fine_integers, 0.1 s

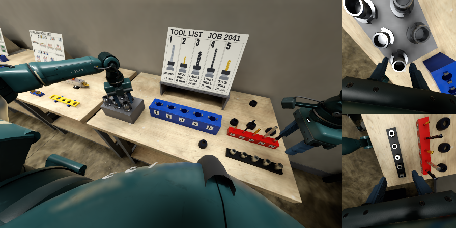R 389 -294 991, 0 0 -100, 100 -6 0, 60. L 454 379 929, 0 0 -100, 65 -76 0, 50. Base. Head 17 48. Camera 104 23 1333, 63 19 -75, 29 -96 0
38914,-29362,99082,22885,21513,17,6005,45408,37889,92880,-29480,-10841,-4,5012,0,0,0,2958,8455

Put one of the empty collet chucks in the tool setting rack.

38920,-29341,99107,22887,21513,14,6005,45406,37888,91780,-29483,-10851,-27,5012,-2,-5,0,2958,8455
